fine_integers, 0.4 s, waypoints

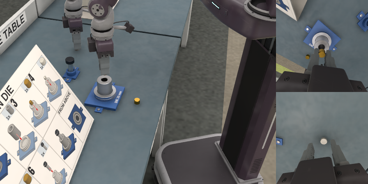R 529 -321 37, 0 0 -100, 0 -100 0, 46. L 470 -6 121, 0 0 -100, 0 -100 0, 19. Base. Camera 607 899 781, -21 -74 -64, -97 25 3
52928,-32138,3746,-31371,-25,-48,4645,46987,-640,12132,31411,11,-57,1871,0,0,0

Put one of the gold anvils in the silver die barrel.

52907,-32132,3760,-31367,-25,-44,4646,47029,-549,11951,31391,19,-21,1077,10,-3,5
